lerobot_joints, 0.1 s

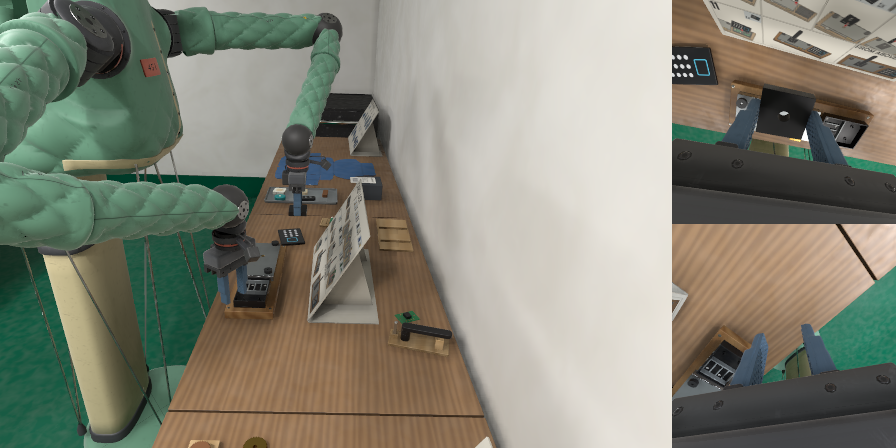R joints 40 79 -82 138 -129 71 -82, 396 -359 184, 0 0 -100, -54 -84 0, 40. L joints 95 28 -129 127 -111 59 -75, 507 51 219, 0 0 -100, 2 -100 0, 53. Torso joints 933. Base. Camera 603 -1183 745, 1 91 -42, 100 0 3
{"right_j1.pos": 40.3, "right_j2.pos": 78.8, "right_j3.pos": -81.9, "right_j4.pos": 138.2, "right_j5.pos": -128.6, "right_j6.pos": 71.2, "right_j7.pos": -81.6, "right_grip.pos": 36, "left_j1.pos": 94.9, "left_j2.pos": 27.9, "left_j3.pos": -129.0, "left_j4.pos": 127.1, "left_j5.pos": -111.1, "left_j6.pos": 58.6, "left_j7.pos": -75.1, "left_grip.pos": 48, "t1.pos": 933.2, "forward.pos": 0.0, "left.pos": 0.0, "turn_left.pos": 0.0}

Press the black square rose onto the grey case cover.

{"right_j1.pos": 40.3, "right_j2.pos": 78.8, "right_j3.pos": -81.9, "right_j4.pos": 138.2, "right_j5.pos": -128.7, "right_j6.pos": 71.2, "right_j7.pos": -81.6, "right_grip.pos": 36, "left_j1.pos": 89.8, "left_j2.pos": 26.9, "left_j3.pos": -131.4, "left_j4.pos": 127.6, "left_j5.pos": -119.2, "left_j6.pos": 58.2, "left_j7.pos": -70.1, "left_grip.pos": 39, "t1.pos": 933.6, "forward.pos": 0.0, "left.pos": -0.1, "turn_left.pos": 0.0}
